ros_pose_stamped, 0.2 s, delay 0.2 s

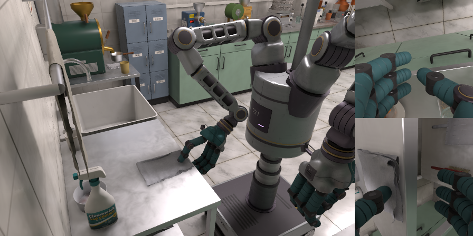R 568 -2 839, 76 0 -65, -65 -1 -76, 91, tips 0 -61 232, 37 59 235, 0 58 235, -37 59 235. L 397 542 1005, 0 0 -100, -99 17 0, 10, tips 0 21 232, 37 -17 235, 0 -17 234, -37 -18 234. Camera 1034 856 1695, -36 -78 -52, -91 42 0
right_pose: {position: {x: 0.5681, y: -0.0023, z: 0.8390}, orientation: {x: -0.643, y: 0.640, z: -0.300, w: 0.296}}
right_gripper: {position: 0.0915}
right_thumb: {thumb_x: 0.0000, thumb_y: -0.0613, thumb_z: 0.2319}
right_index: {index_x: 0.0368, index_y: 0.0588, index_z: 0.2351}
right_middle: {middle_x: 0.0000, middle_y: 0.0585, middle_z: 0.2348}
right_ring: {ring_x: -0.0368, ring_y: 0.0586, ring_z: 0.2347}
left_pose: {position: {x: 0.3967, y: 0.5421, z: 1.0047}, orientation: {x: 0.644, y: -0.765, z: -0.001, w: 0.000}}
left_gripper: {position: 0.0098}
left_thumb: {thumb_x: 0.0000, thumb_y: 0.0207, thumb_z: 0.2316}
left_index: {index_x: 0.0368, index_y: -0.0173, index_z: 0.2346}
left_middle: {middle_x: 0.0000, middle_y: -0.0174, middle_z: 0.2343}
left_ring: {ring_x: -0.0368, ring_y: -0.0177, ring_z: 0.2343}

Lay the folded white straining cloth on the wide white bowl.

right_pose: {position: {x: 0.5679, y: -0.0025, z: 0.8354}, orientation: {x: -0.642, y: 0.639, z: -0.300, w: 0.298}}
right_gripper: {position: 0.0924}
right_thumb: {thumb_x: 0.0000, thumb_y: -0.0617, thumb_z: 0.2320}
right_index: {index_x: 0.0369, index_y: 0.0591, index_z: 0.2351}
right_middle: {middle_x: 0.0000, middle_y: 0.0592, middle_z: 0.2348}
right_ring: {ring_x: -0.0369, ring_y: 0.0588, ring_z: 0.2348}
left_pose: {position: {x: 0.3966, y: 0.5421, z: 1.0046}, orientation: {x: 0.644, y: -0.765, z: -0.001, w: 0.001}}
left_gripper: {position: 0.0104}
left_thumb: {thumb_x: 0.0000, thumb_y: 0.0200, thumb_z: 0.2318}
left_index: {index_x: 0.0369, index_y: -0.0180, index_z: 0.2354}
left_middle: {middle_x: 0.0000, middle_y: -0.0175, middle_z: 0.2342}
left_ring: {ring_x: -0.0369, ring_y: -0.0178, ring_z: 0.2342}
